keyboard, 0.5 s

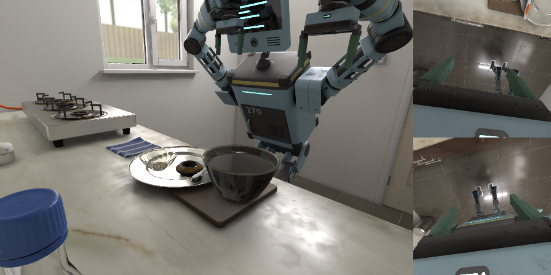R 91 -64 1022, 0 100 0, -69 0 73, 110. L 303 -16 624, -4 100 -3, -64 0 76, 110. Camera 299, 0 29 96, 100 -2 0

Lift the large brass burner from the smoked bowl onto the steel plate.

L> d49 f44 s25 k6 e14 j8
